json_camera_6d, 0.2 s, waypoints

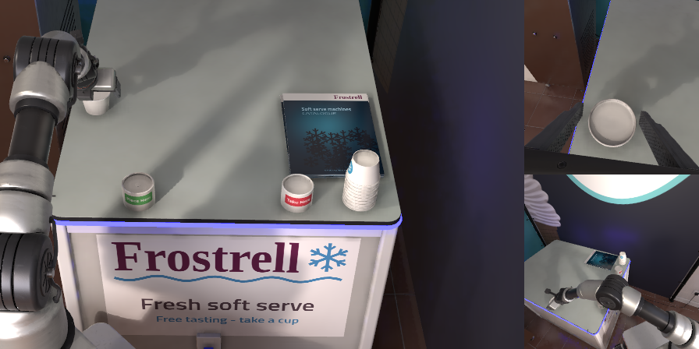R -399 -198 2000, -5 10 99, 100 1 5, 96. Camera 1269, 4 -73 -68
{"arm": {"position": [-0.399, -0.198, 2.000], "rotation": [0.007, -0.995, 0.096, 0.999, 0.011, 0.048], "gripper": 0.096}}

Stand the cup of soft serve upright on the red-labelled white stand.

{"arm": {"position": [-0.400, -0.196, 2.019], "rotation": [0.009, -0.996, 0.088, 0.999, 0.014, 0.048], "gripper": 0.096}}
